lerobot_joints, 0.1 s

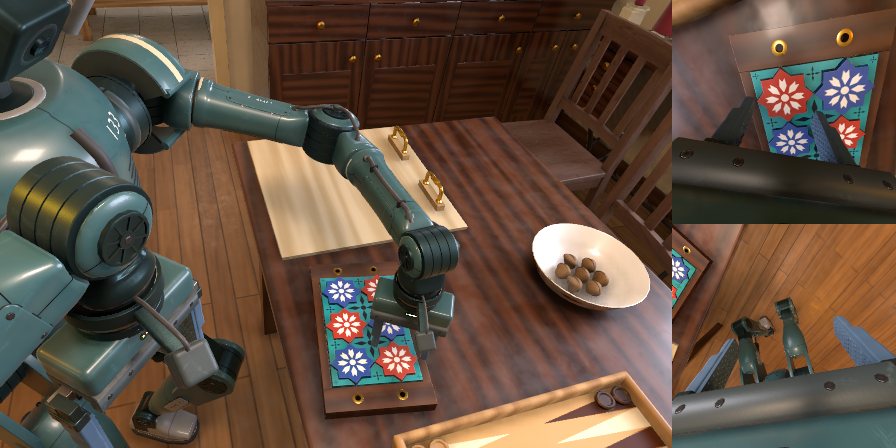R joints 114 56 -78 125 -60 107 -94, 310 -202 290, 0 0 -100, -18 -98 0, 110. L joints 79 17 -81 72 79 -91 -36, 540 66 63, 0 -2 -100, -100 0 0, 67. Torso joints 305. Base. Camera 495 -372 701, -13 72 -68, 97 25 8
{"right_j1.pos": 113.9, "right_j2.pos": 55.5, "right_j3.pos": -78.1, "right_j4.pos": 125.4, "right_j5.pos": -59.6, "right_j6.pos": 106.6, "right_j7.pos": -93.8, "right_grip.pos": 100, "left_j1.pos": 78.9, "left_j2.pos": 17.1, "left_j3.pos": -81.2, "left_j4.pos": 72.1, "left_j5.pos": 78.7, "left_j6.pos": -90.9, "left_j7.pos": -36.0, "left_grip.pos": 61, "t1.pos": 305.4, "forward.pos": 0.0, "left.pos": 0.0, "turn_left.pos": 0.0}

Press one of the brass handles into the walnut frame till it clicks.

{"right_j1.pos": 113.9, "right_j2.pos": 55.5, "right_j3.pos": -78.1, "right_j4.pos": 125.3, "right_j5.pos": -59.6, "right_j6.pos": 106.6, "right_j7.pos": -93.7, "right_grip.pos": 100, "left_j1.pos": 79.9, "left_j2.pos": 22.9, "left_j3.pos": -79.5, "left_j4.pos": 76.5, "left_j5.pos": 80.0, "left_j6.pos": -93.6, "left_j7.pos": -34.5, "left_grip.pos": 61, "t1.pos": 305.4, "forward.pos": -0.1, "left.pos": 0.1, "turn_left.pos": 0.0}
